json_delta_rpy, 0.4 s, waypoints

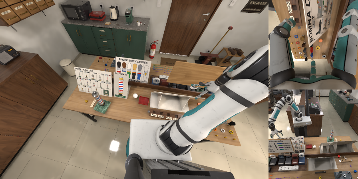R 397 -376 297, -1 1 -100, 43 -91 -1, 151, tips 0 -83 147, 110 -36 132, 49 68 147, -49 67 147, -112 -36 130. Base. Camera 12 187 937, 54 2 -84, 3 -100 0

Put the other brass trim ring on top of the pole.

{"arm": {"position": {"x": 0.2, "y": -80.0, "z": -7.1}, "rotation": {"roll": -0.4, "pitch": -0.4, "yaw": -9.8}, "grip": 0.77, "thumb": {"thumb_x": 0.0, "thumb_y": 12.8, "thumb_z": -0.2}, "index": {"index_x": 2.6, "index_y": -0.9, "index_z": -2.7}, "middle": {"middle_x": -9.2, "middle_y": -13.7, "middle_z": -0.2}, "ring": {"ring_x": 9.4, "ring_y": -13.5, "ring_z": -0.4}, "little": {"little_x": -1.0, "little_y": 0.1, "little_z": -0.5}}}
